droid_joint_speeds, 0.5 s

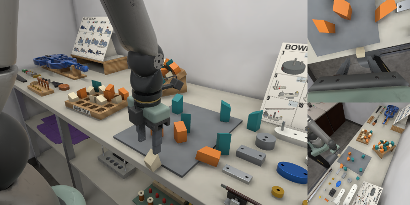R joints 83 12 19 141 -1 25 11, 184 -284 84, 6 -1 -100, -96 -27 -6, 54. Torso joints 544. Base. Camera -256 -128 406, 85 -34 -41, -38 -92 -4

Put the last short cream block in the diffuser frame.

[0.03, 0.02, -0.01, 0.00, 0.01, -0.01, -0.06, 0.51, 0.000, 0.000, 0.000, 0.000]
